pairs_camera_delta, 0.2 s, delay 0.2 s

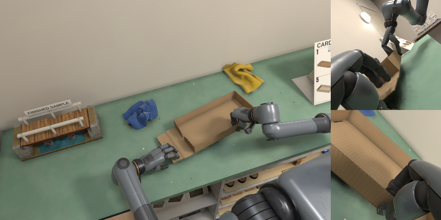R 311 77 1152, 7 63 77, -56 -61 55, 0, tips 17 39 123, 24 52 125, 6 51 123, -13 49 121. L 22 211 1099, 60 19 78, -60 75 28, 51, tips 17 -13 123, 27 -80 125, 6 -80 124, -16 -80 121. Camera 1027, -7 -63 -77

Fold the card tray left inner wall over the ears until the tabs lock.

R: position x=+0 y=+0 z=+0 rotation rx=+0.0 ry=+0.0 rz=+0.0 thumb thumb_x=+7 thumb_y=+37 thumb_z=-21 index index_x=-2 index_y=-25 index_z=-13 middle middle_x=+0 middle_y=-5 middle_z=-2 ring ring_x=+1 ring_y=-8 ring_z=-4 | L: position x=-1 y=-9 z=+10 rotation rx=+0.1 ry=+0.9 rz=+1.0 thumb thumb_x=+0 thumb_y=+0 thumb_z=+0 index index_x=+0 index_y=+0 index_z=+0 middle middle_x=+0 middle_y=-1 middle_z=+0 ring ring_x=+0 ring_y=+0 ring_z=+0
